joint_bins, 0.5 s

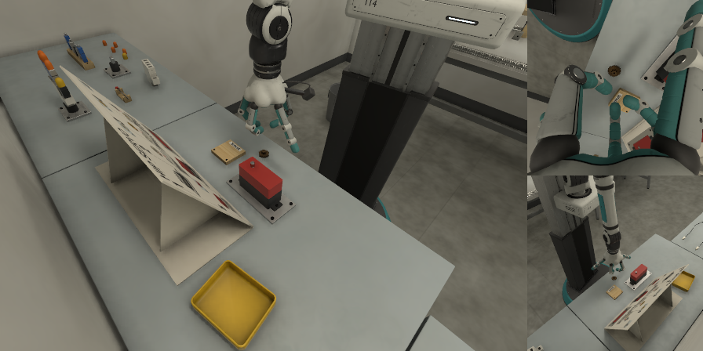R joints 26 42 128 -1 10 10, 396 -165 914, 0 0 -100, 82 -58 0, 25, tips 0 -20 133, 112 -36 130, 12 16 133, -12 16 132, -113 -36 129. Torso joints 853. Base. Camera 862 157 1334, -57 -39 -73, -59 81 3

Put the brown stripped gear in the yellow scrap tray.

129 142 122 127 121 141 41 128 128 128 128 128 128 128 128 128 128 128 128 128 128 128 128 128 128 128
